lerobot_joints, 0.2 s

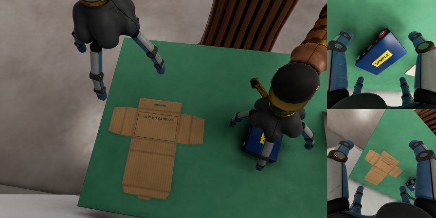R joints 61 79 -117 107 71 -68 -38, 594 -329 264, 0 0 -100, 0 100 0, 195, tips 0 -110 179, 109 0 179, 0 109 179, -109 0 179. L joints -16 10 -4 78 -12 -92 15, 593 126 56, 2 23 -97, -100 9 0, 195, tips 0 108 180, 110 0 178, 0 -108 179, -110 0 178. Torso joints 659. Base. Camera 861 -106 708, -35 -15 -93, -32 95 -3
{"right_j1.pos": 60.6, "right_j2.pos": 79.3, "right_j3.pos": -116.7, "right_j4.pos": 106.6, "right_j5.pos": 70.8, "right_j6.pos": -68.2, "right_j7.pos": -37.7, "right_grip.pos": 100, "right_thumb_x.pos": 0.0, "right_thumb_y.pos": -109.6, "right_thumb_z.pos": 178.9, "right_index_x.pos": 109.4, "right_index_y.pos": 0.0, "right_index_z.pos": 179.0, "right_middle_x.pos": 0.0, "right_middle_y.pos": 109.4, "right_middle_z.pos": 179.0, "right_ring_x.pos": -109.4, "right_ring_y.pos": 0.0, "right_ring_z.pos": 179.0, "left_j1.pos": -16.4, "left_j2.pos": 10.4, "left_j3.pos": -3.7, "left_j4.pos": 78.3, "left_j5.pos": -12.2, "left_j6.pos": -91.9, "left_j7.pos": 14.9, "left_grip.pos": 100, "left_thumb_x.pos": 0.0, "left_thumb_y.pos": 107.9, "left_thumb_z.pos": 179.7, "left_index_x.pos": 110.2, "left_index_y.pos": 0.0, "left_index_z.pos": 178.4, "left_middle_x.pos": -0.1, "left_middle_y.pos": -108.1, "left_middle_z.pos": 179.1, "left_ring_x.pos": -110.0, "left_ring_y.pos": 0.0, "left_ring_z.pos": 178.4, "t1.pos": 658.7, "forward.pos": 0.0, "left.pos": 0.0, "turn_left.pos": 0.0}

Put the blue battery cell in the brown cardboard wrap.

{"right_j1.pos": 60.6, "right_j2.pos": 79.3, "right_j3.pos": -116.7, "right_j4.pos": 106.6, "right_j5.pos": 70.8, "right_j6.pos": -68.2, "right_j7.pos": -37.7, "right_grip.pos": 100, "right_thumb_x.pos": 0.0, "right_thumb_y.pos": -109.6, "right_thumb_z.pos": 178.9, "right_index_x.pos": 109.4, "right_index_y.pos": 0.0, "right_index_z.pos": 179.0, "right_middle_x.pos": 0.0, "right_middle_y.pos": 109.4, "right_middle_z.pos": 179.0, "right_ring_x.pos": -109.4, "right_ring_y.pos": 0.0, "right_ring_z.pos": 179.0, "left_j1.pos": -16.4, "left_j2.pos": 10.4, "left_j3.pos": -3.7, "left_j4.pos": 78.2, "left_j5.pos": -12.2, "left_j6.pos": -91.8, "left_j7.pos": 14.9, "left_grip.pos": 100, "left_thumb_x.pos": 0.0, "left_thumb_y.pos": 107.9, "left_thumb_z.pos": 178.7, "left_index_x.pos": 108.2, "left_index_y.pos": 0.0, "left_index_z.pos": 178.4, "left_middle_x.pos": -0.1, "left_middle_y.pos": -108.1, "left_middle_z.pos": 178.1, "left_ring_x.pos": -108.1, "left_ring_y.pos": 0.0, "left_ring_z.pos": 178.4, "t1.pos": 658.7, "forward.pos": 0.1, "left.pos": 0.0, "turn_left.pos": 0.0}
